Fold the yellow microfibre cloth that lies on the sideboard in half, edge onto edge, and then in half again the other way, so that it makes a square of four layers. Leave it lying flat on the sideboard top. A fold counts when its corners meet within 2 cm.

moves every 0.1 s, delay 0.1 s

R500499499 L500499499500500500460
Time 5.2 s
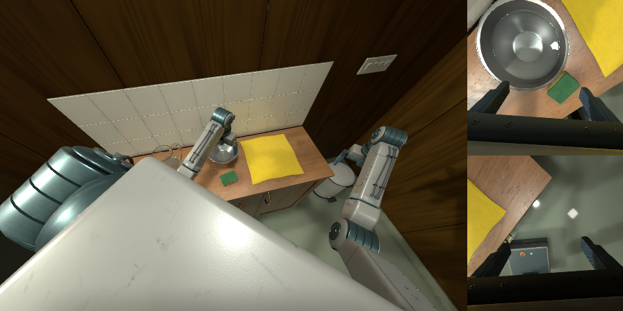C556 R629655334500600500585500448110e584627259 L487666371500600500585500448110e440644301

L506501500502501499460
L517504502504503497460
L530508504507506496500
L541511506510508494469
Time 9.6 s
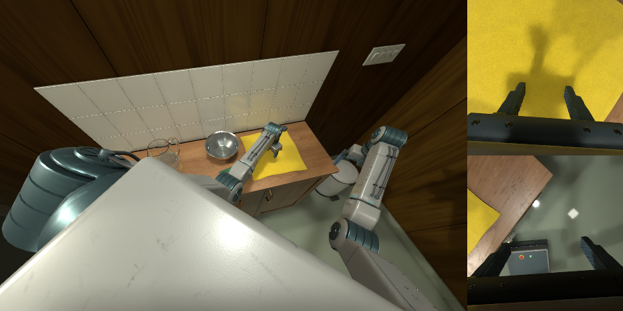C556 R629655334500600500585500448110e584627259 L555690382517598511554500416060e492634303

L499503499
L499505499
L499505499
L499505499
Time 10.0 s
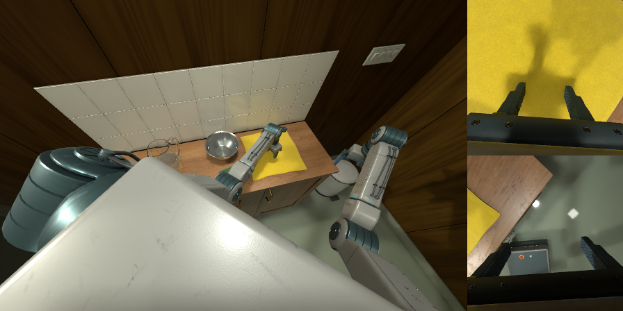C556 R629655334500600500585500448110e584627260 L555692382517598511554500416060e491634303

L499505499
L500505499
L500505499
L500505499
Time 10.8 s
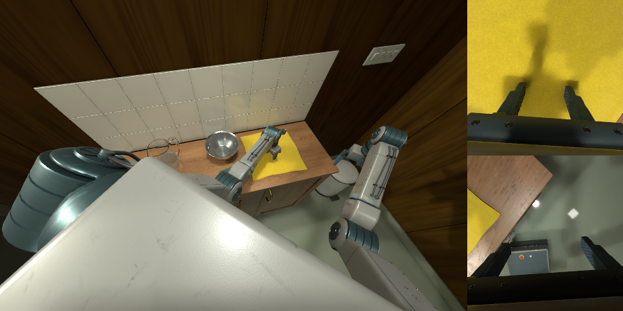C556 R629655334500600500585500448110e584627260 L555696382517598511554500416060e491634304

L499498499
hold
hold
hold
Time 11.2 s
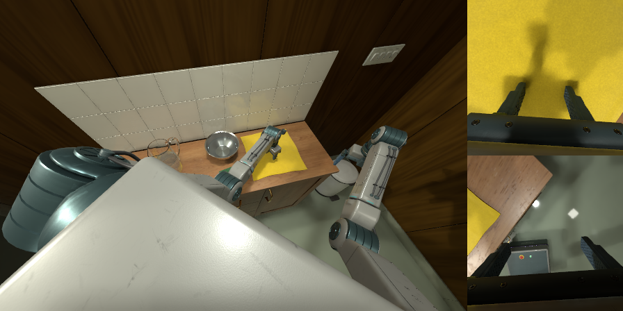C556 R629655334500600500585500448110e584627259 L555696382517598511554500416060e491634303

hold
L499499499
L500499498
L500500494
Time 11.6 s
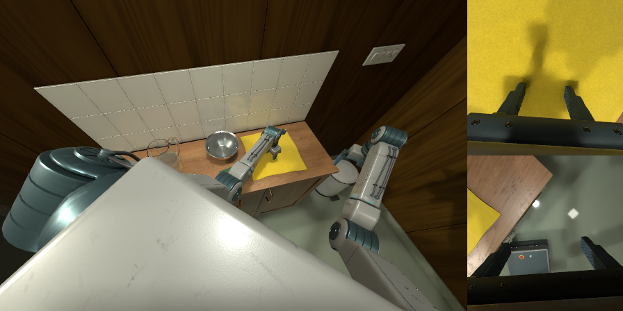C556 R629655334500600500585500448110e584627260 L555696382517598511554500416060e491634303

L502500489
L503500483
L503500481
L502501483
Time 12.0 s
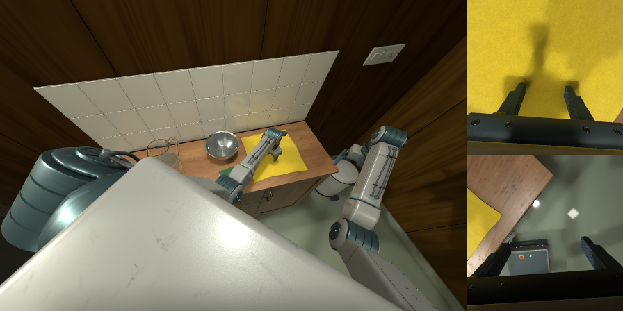C556 R629655334500600500585500448110e584627259 L556696378517598511554500416060e492635300

L502501488
hold
hold
hold
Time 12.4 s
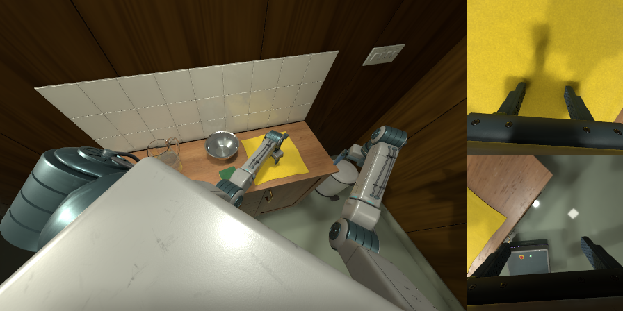C556 R629655334500600500585500448110e584627260 L556696375517598511554500416060e492636297

hold
L499489499
L497479501500501500490
L490472509500503501490
L479471518499506502480
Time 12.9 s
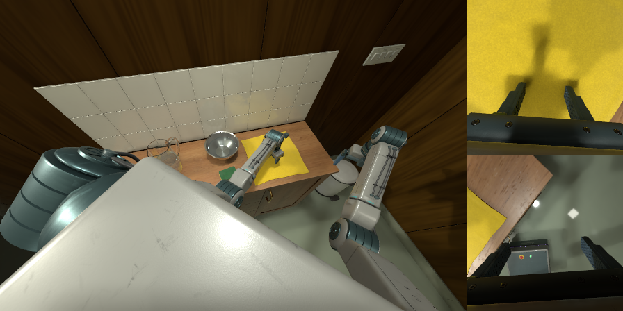C556 R629655334500600500585500448110e584627260 L556693375517598511554500416060e492637296

L468476528498509503500
L461481535498512503500
L456487539497513504500
L455490540498513504500
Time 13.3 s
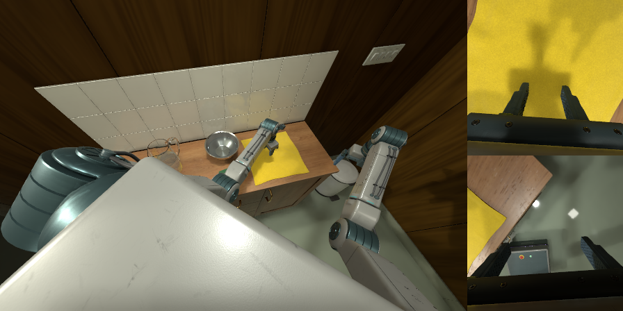C556 R629655334500600500585500448110e584627260 L545684385514599507543500410040e485635308

L456496540498511504500
L457502539499510503500
L460505536499509503500
L463506532499508503500
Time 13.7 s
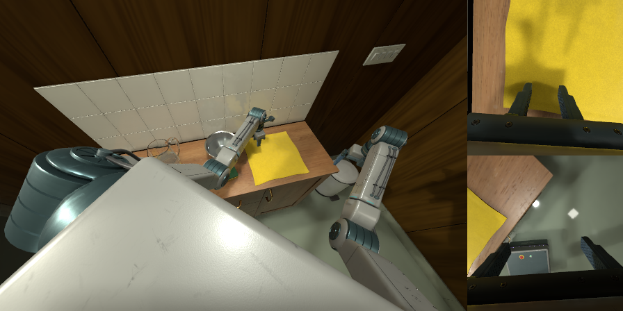C556 R629655334500600500585500448110e584627259 L532684398511599503532500405040e479632318

L469505527500507502500
L475504521500506502500
L485502513
hold
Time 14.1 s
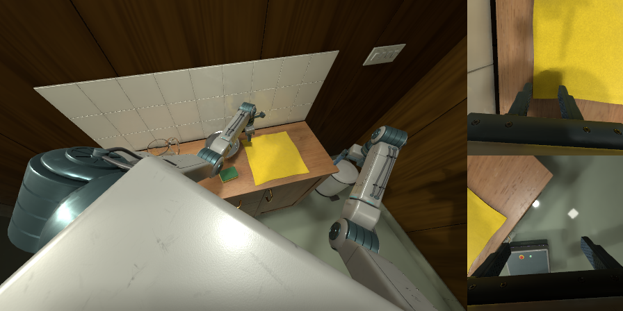C556 R629655333500600500585500448110e584627259 L519686409508600501522500403040e473626327

L498498500
hold
hold
hold
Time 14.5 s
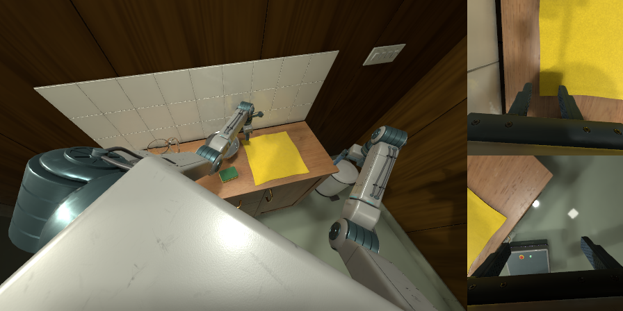C556 R629655334500600500585500448110e584627259 L518686410507600502522500402040e473626328

hold
hold
L501498498
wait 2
L500499499
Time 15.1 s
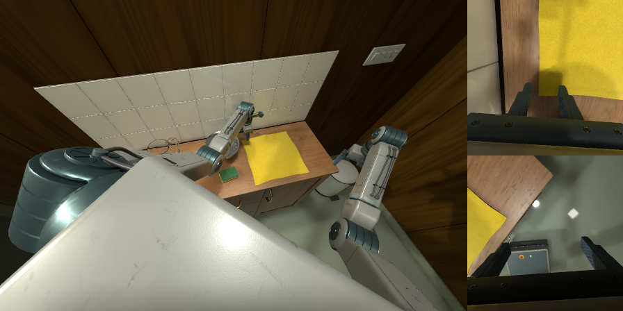C556 R629655334500600500585500448110e584627259 L519687410507600502522500402040e473626328

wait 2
L500499499
L500501499
L500503499
L500505498
L500505498
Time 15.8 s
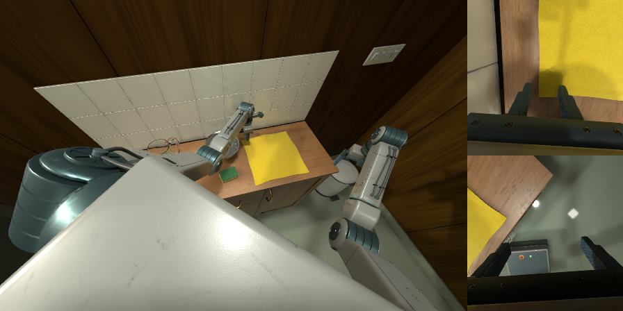C556 R629655333500600500585500448110e584627259 L519687410507600502522500402040e473626328

L500505498
L500504499
L500504499
L500505499500501500500
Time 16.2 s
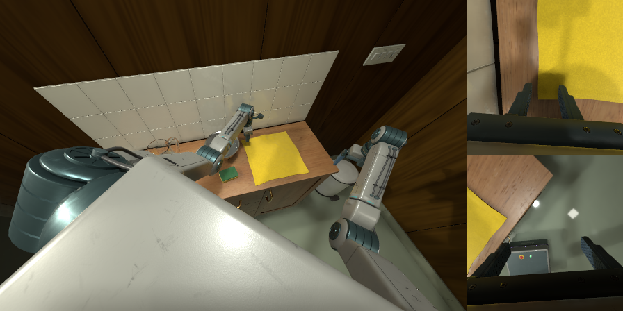C556 R629655333500600500585500448110e584627259 L519690409507600502522500402040e474626328

L500505498
L501505498
L500504498
L500505498
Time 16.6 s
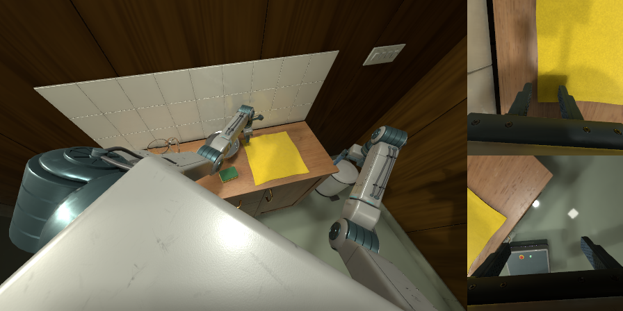C556 R629655333500600500585500448110e584627259 L519692409508600501521500402040e474626328

L499505499
L500505499
L500504499
L500504499
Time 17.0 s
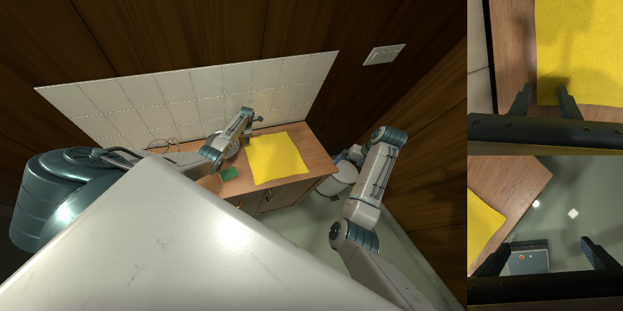C556 R629655333500600500585500448110e584627259 L519694409508600501521500402040e475626328

L499505499
L499505499
L499505499
L499505498
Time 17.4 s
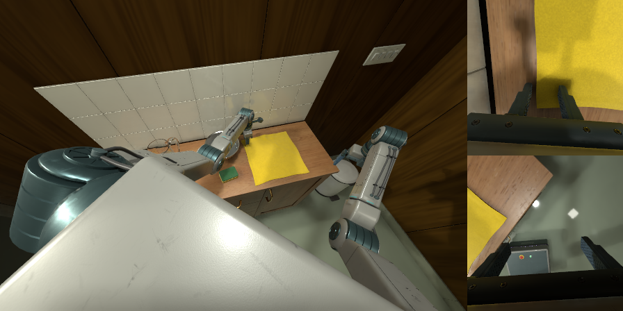C556 R629655334500600500585500448110e584627259 L519696409508600501521500402040e475625329

L499498499
hold
hold
hold
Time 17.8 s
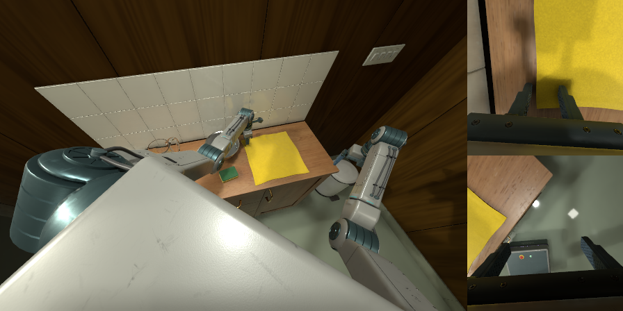C556 R629655334500600500585500448110e584627260 L519696410508600501521500402040e475625329

hold
hold
L500500498
L500501499500500499493
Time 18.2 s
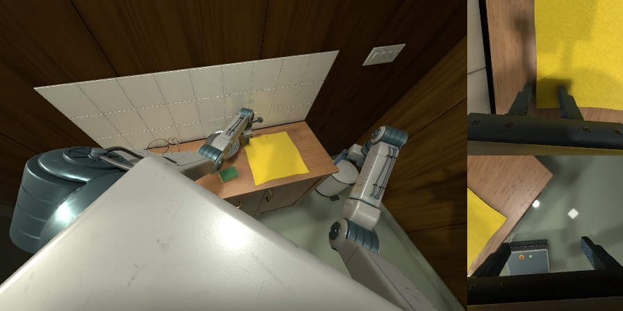C556 R629655334500600500585500448110e584627259 L519696409508600501521500402040e475625329

hold
hold
hold
L499500499501500500493
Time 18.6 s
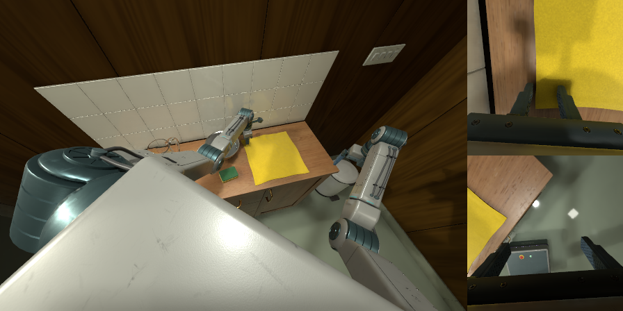C556 R629655334500600500585500448110e584627260 L519696409508600501521499402033e475625329

hold
L499500499500500500493
hold
L499500499500500500493
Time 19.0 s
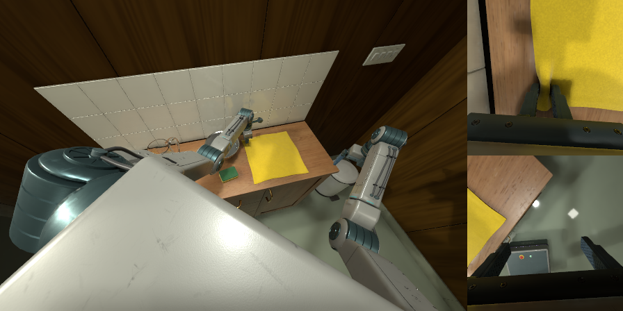C556 R629655334500600500585500448110e584627260 L519696409508600501521500402020e475625329

hold
L500500499501500500495
hold
L500500499500500500497
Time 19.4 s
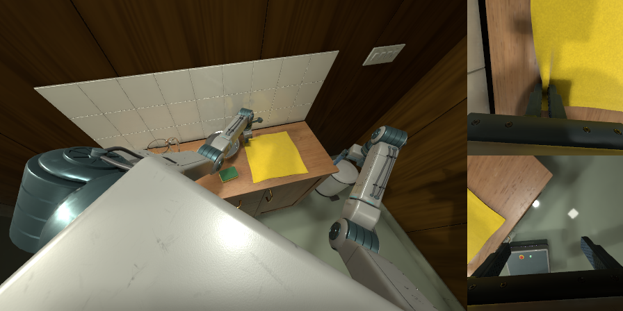C556 R629655334500600500585500448110e584627260 L519696409508600501521500402009e475625329

hold
hold
L499500499
L499500499500500500497
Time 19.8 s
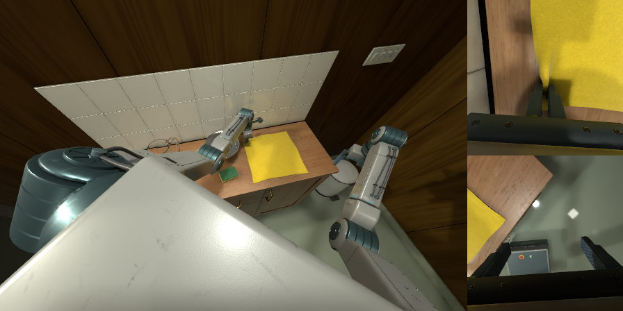C556 R629655334500600500585500448110e584627260 L519696409508600501521499402008e475625329

L499500499500500500504
L499500499500500500504
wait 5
L500492497
L500482495501500500500
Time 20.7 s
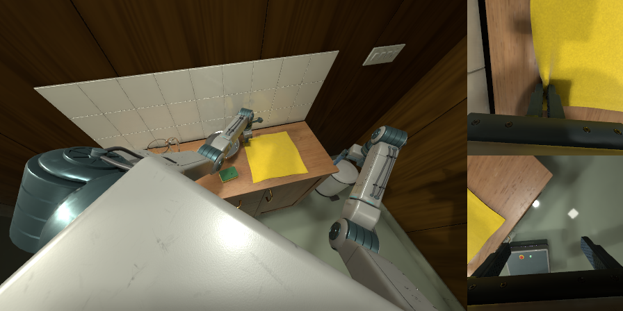C556 R629655334500600500585500448110e584627260 L519696409508600501521499402006e475625329

L501470491
L502461487
L503457480500500499500
L504457473500500498500
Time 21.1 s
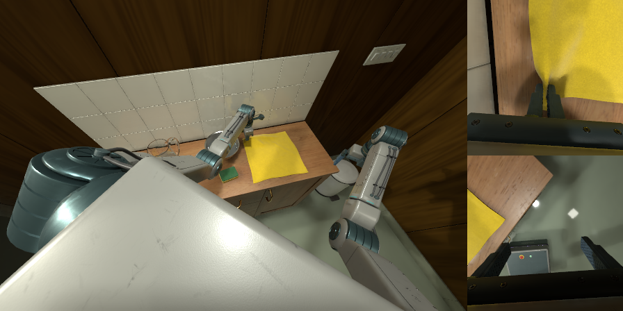C556 R629655333500600500585500448110e584627259 L520684405509600503521501402006e472630323

L506461465500501497500
L507465459500501496500
L508472454500501495500
L508477451501500495500
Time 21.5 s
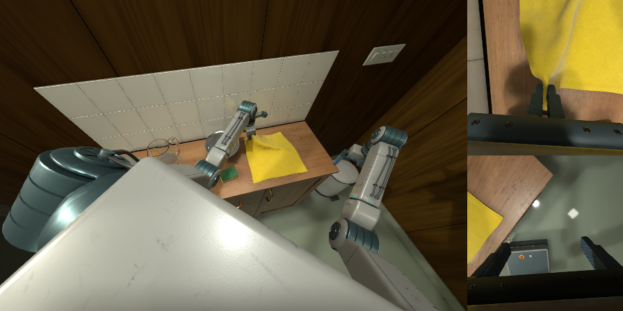C556 R629655333500600500585500448110e584627259 L522673394512599503520501402006e471635316

L509484448501500495500
L509489447500501495500
L509496447500501495500
L509502447500501495500
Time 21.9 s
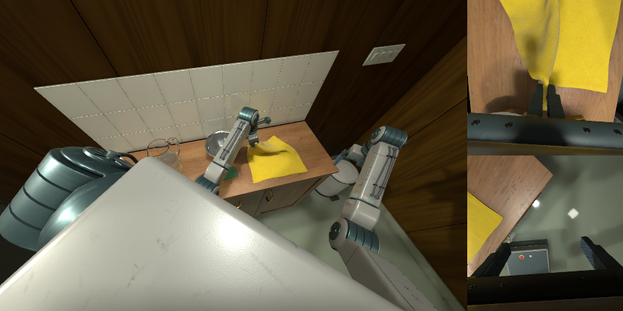C556 R629655334500600500585500448110e584627260 L525668376518598504520501402006e470642302

L509510448501501495500
L508515450501501496500
L507520456501500496500
L506523463500500497500
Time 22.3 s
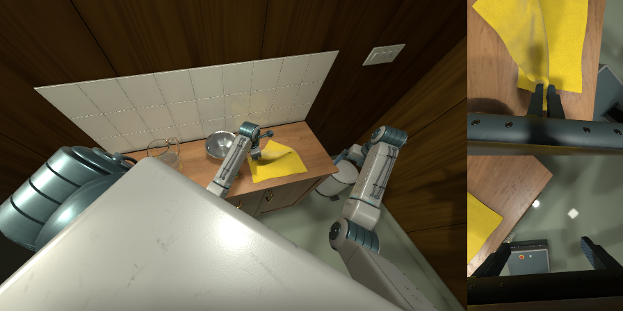C556 R629655334500600500585500448110e584627260 L528672359524597505519501402006e471647284

L504523471500500497500
L503519478
L501512487
L500504493500500499500
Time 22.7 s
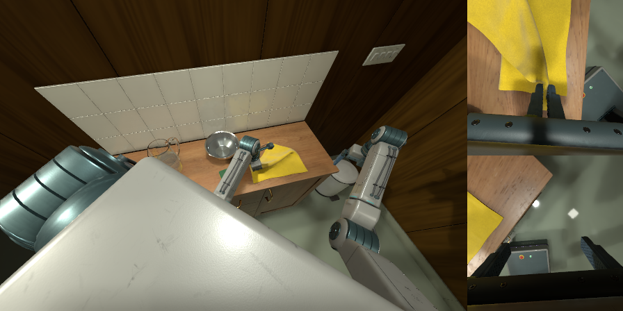C556 R629655334500600500585500448110e584627260 L530679349527596506519500402006e471649271

hold
hold
L499499500
hold
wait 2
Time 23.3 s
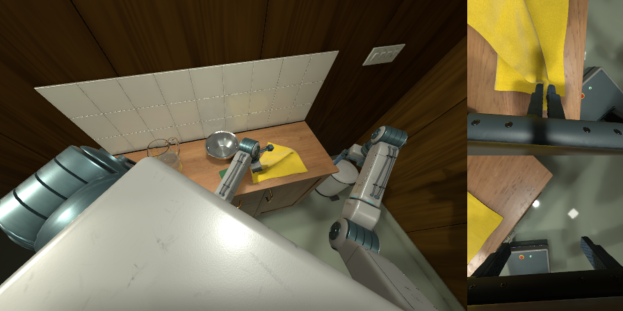C556 R629655334500600500585500448110e584627260 L530680348527596505519500402006e470649269

L499499500
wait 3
L501507496
L501516492500501499500
L502525489
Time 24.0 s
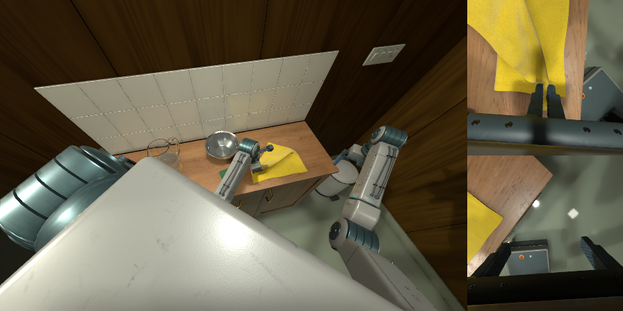C556 R629655334500600500585500448110e584627260 L530682348527596505519500402006e470649269

L501527489
L501526492501500499500
L500521496501500499534
L500513498
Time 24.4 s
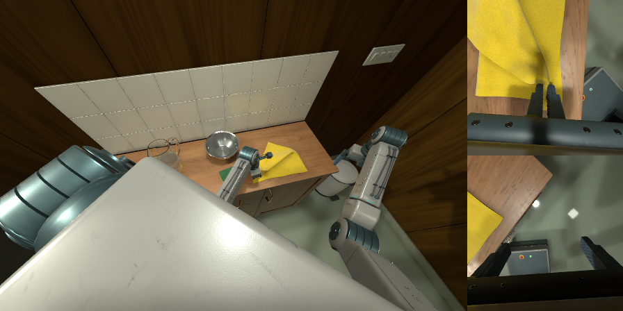C556 R629655334500600500585500448110e584627260 L531691345528596506518500402006e469649264

hold
hold
hold
hold
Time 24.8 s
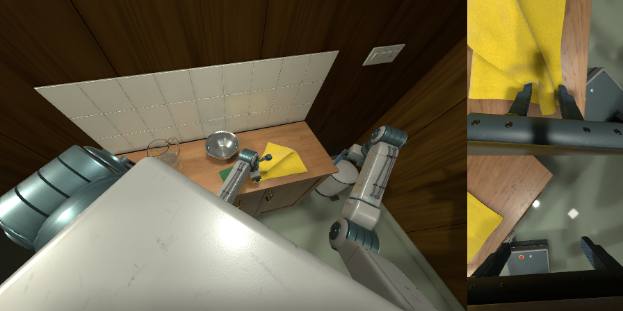C556 R629655334500600500585500448110e584627260 L531694344529596506518500402040e468649264

L499497499
L499488497
L500477496
L503468498500497500500
L506467504500493500500
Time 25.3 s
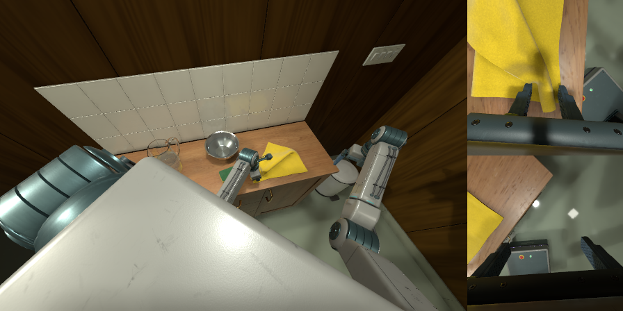C556 R629655334500600500585500448110e584627260 L531689344529596506518500402040e470649263

L511473515500488500500
L513482526500483500500
L515488533500480500500
L515490536500479500500
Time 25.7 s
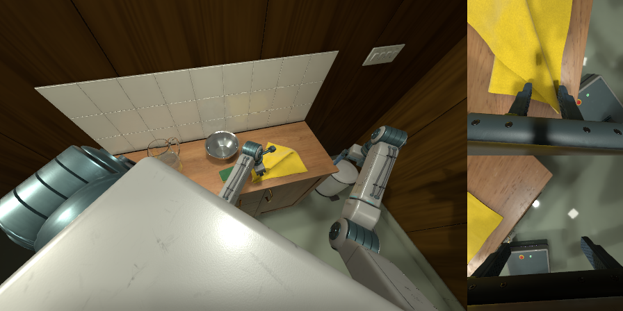C556 R629655334500600500585500448110e584627260 L535681350528596510534500406040e476648269

L516490536500479500500
L515490535500479500500
L515491534500479499500
L515493535500479500500
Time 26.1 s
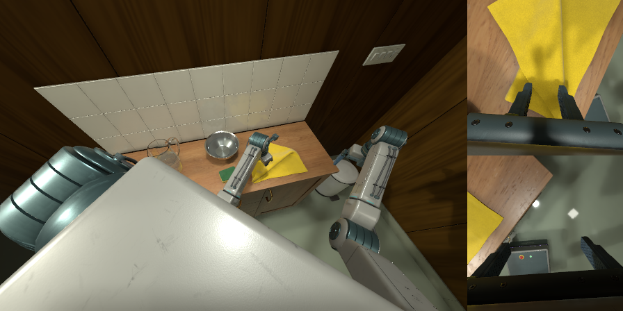C556 R629655334500600500585500448110e584627260 L540678361524596516554500416040e480646276

L516500535501479500500
L516506535501479500500
L515511534501479500500
L515513534500479500500
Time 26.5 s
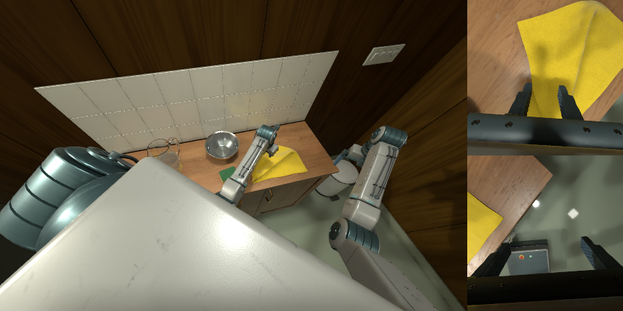C556 R629655334500600500585500448110e584627260 L546679375519596522576500435040e487641289

L515513534500479499500
L515513534500479499500
L514513532501480500500
L513512530501482500500
